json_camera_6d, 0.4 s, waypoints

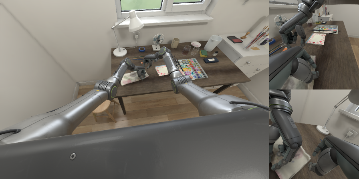R 118 -241 938, -16 57 81, -75 -60 27, 14, tips 18 33 148, 18 78 149, 8 52 88, -12 48 78, -25 47 71. L 85 -115 900, 32 75 57, -67 60 -42, 3, tips 18 -41 148, 19 -71 149, 8 -52 89, -12 -48 79, -26 -46 71. Camera 728, 0 -52 -86
{"right": {"position": [0.118, -0.241, 0.938], "rotation": [-0.640, 0.562, -0.524, -0.751, -0.601, 0.272], "gripper": 0.014, "thumb": [0.018, 0.033, 0.148], "index": [0.018, 0.078, 0.149], "middle": [0.008, 0.052, 0.088], "ring": [-0.012, 0.048, 0.078], "little": [-0.025, 0.047, 0.071]}, "left": {"position": [0.085, -0.115, 0.900], "rotation": [0.668, 0.254, -0.700, -0.674, 0.605, -0.424], "gripper": 0.003, "thumb": [0.018, -0.041, 0.148], "index": [0.019, -0.071, 0.149], "middle": [0.008, -0.052, 0.089], "ring": [-0.012, -0.048, 0.079], "little": [-0.026, -0.046, 0.071]}}

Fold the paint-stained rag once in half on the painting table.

{"right": {"position": [0.110, -0.224, 0.958], "rotation": [-0.678, 0.543, -0.496, -0.731, -0.569, 0.377], "gripper": 0.014, "thumb": [0.018, 0.033, 0.148], "index": [0.018, 0.078, 0.149], "middle": [0.008, 0.052, 0.088], "ring": [-0.012, 0.048, 0.078], "little": [-0.025, 0.047, 0.071]}, "left": {"position": [0.084, -0.113, 0.902], "rotation": [0.670, 0.251, -0.698, -0.673, 0.602, -0.430], "gripper": 0.005, "thumb": [0.018, -0.041, 0.148], "index": [0.018, -0.075, 0.150], "middle": [0.008, -0.052, 0.088], "ring": [-0.012, -0.048, 0.079], "little": [-0.025, -0.046, 0.071]}}
